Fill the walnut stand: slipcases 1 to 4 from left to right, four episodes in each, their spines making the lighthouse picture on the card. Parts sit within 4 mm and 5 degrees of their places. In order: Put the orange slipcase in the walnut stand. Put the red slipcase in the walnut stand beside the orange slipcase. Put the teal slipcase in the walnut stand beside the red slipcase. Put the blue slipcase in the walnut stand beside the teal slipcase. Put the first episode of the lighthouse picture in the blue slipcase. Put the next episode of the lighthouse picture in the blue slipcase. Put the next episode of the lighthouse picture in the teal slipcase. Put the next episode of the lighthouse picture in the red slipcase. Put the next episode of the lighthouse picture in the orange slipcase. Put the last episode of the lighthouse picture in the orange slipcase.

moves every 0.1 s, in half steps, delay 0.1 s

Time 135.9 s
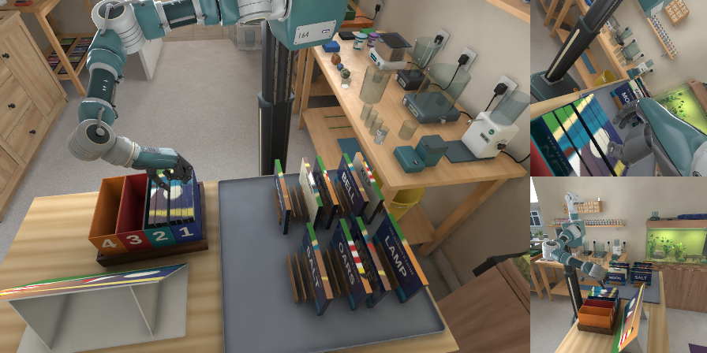C549 R446639367521597487582490556030t515524624i524570625m506570625r490541563l478540556e415567432

R567496511503440503500
R567498511502442505500r500499501l500500502
R568496512502442505500r500499501
R568498512500442504500l501500501
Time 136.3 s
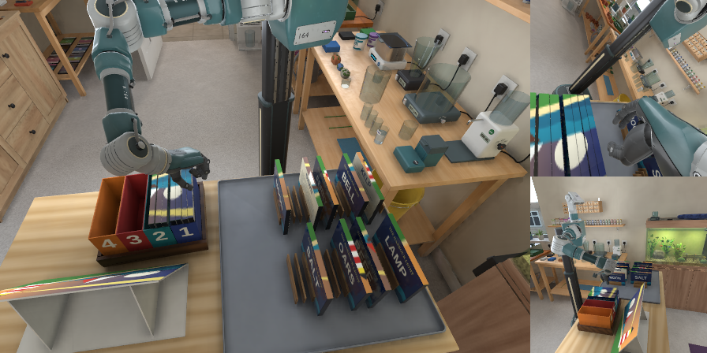C549 R459639369521598497552491585031t515524624i524570625m506570625r490541565l478540558e421560418

R568498512499440504500l501499501
R567498511499442504500
R567498511499442504500e541516450
R567498511498442506500e544520453
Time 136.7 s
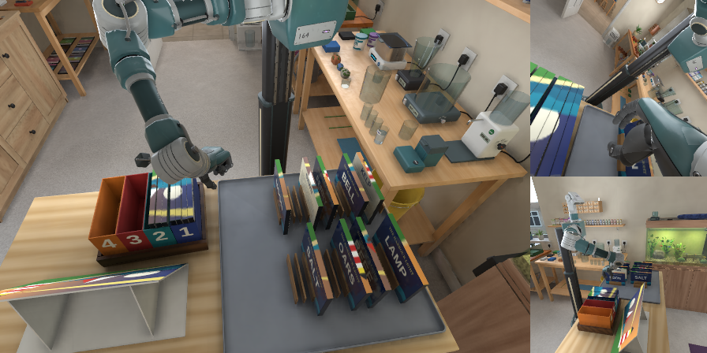C549 R473639371517598505514493599031t515524624i524570625m506570625r490540566l479539560e430556405

R568500514498442506500e551506451
R568496512496442505500
R570496512497440503500
R568498514497440503500
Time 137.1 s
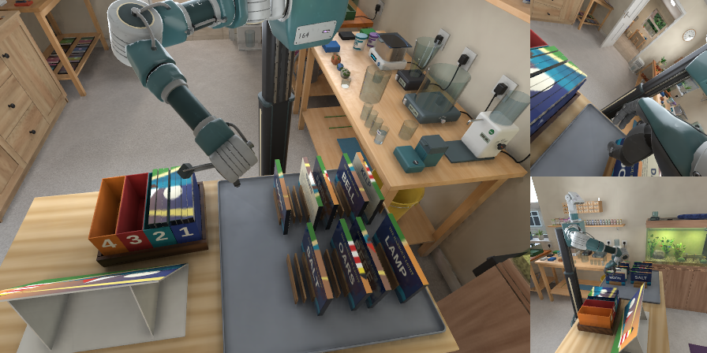C549 R486639373510599509474494596031t515524624i524570625m506570625r490540566l479539560e440557396

R568498514495442502500
R566498513495442502500
R568498514496442500500e570488463
R568500514496442500500e576490465
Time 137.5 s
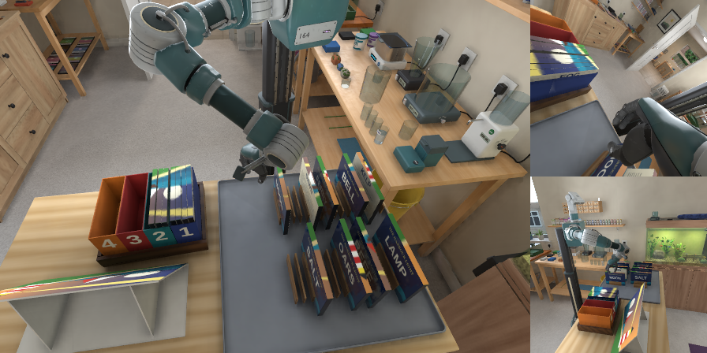C549 R499639375504600508438496578031t515524624i524570625m506570625r490540566l479539560e453556387

R568500514496442500500e576490470
R568502514494442500500
R568500514494442500500
R566502513494442500500
